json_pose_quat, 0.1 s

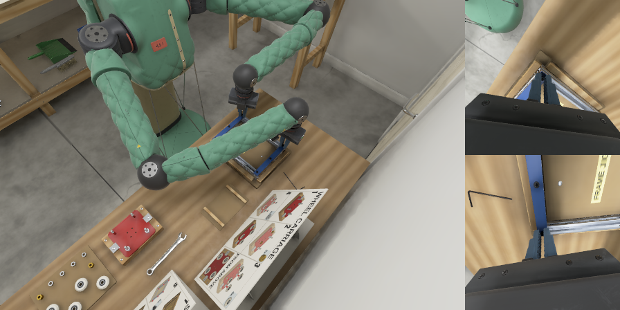R 798 14 70, 0 0 -100, -99 -11 0, 7. L 578 16 70, 0 0 -100, 89 45 0, 7. Base. Camera 1018 -549 974, -32 37 -87, 74 67 2
{"right": {"position": [0.798, 0.014, 0.070], "rotation": [0.001, 0.747, -0.665, 0.000], "gripper": 0.007}, "left": {"position": [0.578, 0.016, 0.070], "rotation": [0.002, 0.525, 0.851, -0.001], "gripper": 0.007}, "base": [0.000, 0.000, 0.000]}

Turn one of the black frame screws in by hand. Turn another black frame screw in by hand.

{"right": {"position": [0.798, 0.014, 0.071], "rotation": [0.001, 0.733, -0.680, -0.001], "gripper": 0.022}, "left": {"position": [0.578, 0.017, 0.070], "rotation": [-0.002, 0.542, 0.841, -0.001], "gripper": 0.022}}
